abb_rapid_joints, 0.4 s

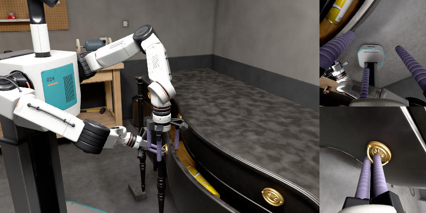R joints 71 -6 60 96 -29 89 -7, 498 266 755, 79 43 -43, 37 21 90, 10. L joints 117 12 57 86 98 80 -127, 615 -17 937, 0 0 -100, 26 -97 0, 111. Torso joints 709. Camera 990 -897 1476, -37 86 -35, 92 40 0
T_ROB_R: MoveAbsJ [70.7,-6.2,59.9,96.0,-29.1,89.4,-7.0], vmax, fine, tool0;
T_ROB_R: g_MoveTo 10.0;
T_ROB_L: MoveAbsJ [116.9,11.6,56.5,86.2,97.8,79.5,-127.2], vmax, fine, tool0;
T_ROB_L: g_MoveTo 110.7;
Set_torso [708.6];

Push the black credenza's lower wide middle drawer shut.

T_ROB_R: MoveAbsJ [68.5,-10.5,63.4,83.7,-24.6,79.8,-6.7], vmax, fine, tool0;
T_ROB_R: g_MoveTo 0.0;
T_ROB_L: MoveAbsJ [116.9,11.7,56.5,86.2,97.9,79.5,-127.3], vmax, fine, tool0;
